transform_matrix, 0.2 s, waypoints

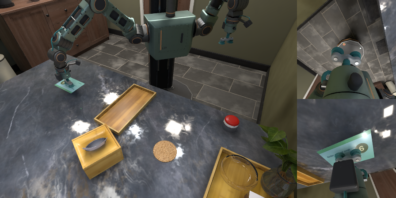R 322 -690 47, 1 0 -100, -82 -58 0, 0. L 439 180 250, 0 0 -100, 0 -100 0, 40. Camera 1184 -402 646, -72 15 -68, 23 97 -2
right matrix: 0.576 -0.817 0.007 0.322 -0.817 -0.576 -0.001 -0.690 0.005 -0.005 -1.000 0.047; gripper: 0.000
left matrix: 1.000 0.000 0.000 0.439 0.000 -1.000 0.000 0.180 0.000 0.000 -1.000 0.250; gripper: 0.040

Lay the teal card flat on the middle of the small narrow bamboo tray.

right matrix: 0.609 -0.793 0.007 0.335 -0.793 -0.609 -0.001 -0.672 0.005 -0.005 -1.000 0.048
left matrix: 1.000 0.000 0.000 0.439 0.000 -1.000 0.000 0.180 0.000 0.000 -1.000 0.249
